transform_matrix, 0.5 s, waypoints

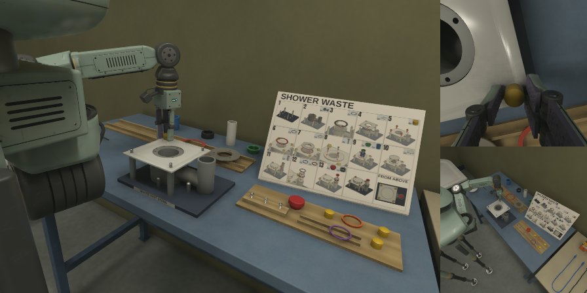R 639 146 964, 0 0 -100, 26 97 0, 30. Base. Camera 40 -398 1252, 81 46 -37, 52 -85 7
matrix: -0.967 0.256 -0.004 0.639 0.256 0.967 0.003 0.146 0.004 0.002 -1.000 0.964; gripper: 0.030
base: 0.000 0.000 0.000

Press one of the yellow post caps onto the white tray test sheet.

matrix: -0.967 0.256 -0.010 0.639 0.256 0.967 0.004 0.146 0.011 0.002 -1.000 0.973
